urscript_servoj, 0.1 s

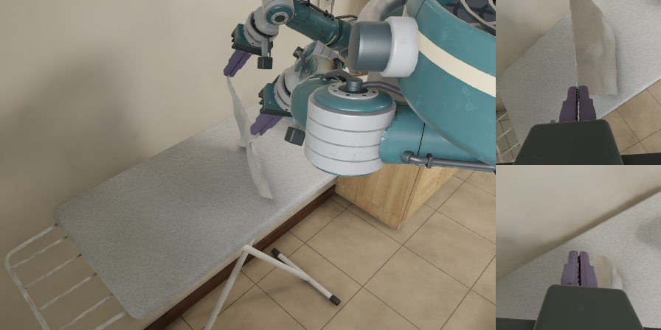R joints 28 42 -14 109 20 -103 93, 415 -369 1112, 44 -38 -81, -89 -26 -37, 1. L joints 91 2 -101 99 58 -57 30, 347 -135 1111, 37 -44 -81, -92 -26 -28, 2. Torso joints 724. Camera 352 525 1583, 2 -76 -65, -100 -2 0
servoj([0.4948, 0.7332, -0.2415, 1.9073, 0.3449, -1.8035, 1.6269]) # right
rq_move(250) # right
servoj([1.5805, 0.0429, -1.7710, 1.7270, 1.0185, -0.9878, 0.5153]) # left
rq_move(249) # left
set_torso([0.724])

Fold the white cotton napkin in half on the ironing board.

servoj([0.4551, 0.6585, -0.2827, 1.7783, 0.2356, -1.5726, 1.6714]) # right
rq_move(255) # right
servoj([1.5072, 0.0278, -1.8619, 1.6347, 0.8359, -0.9377, 0.5141]) # left
rq_move(254) # left
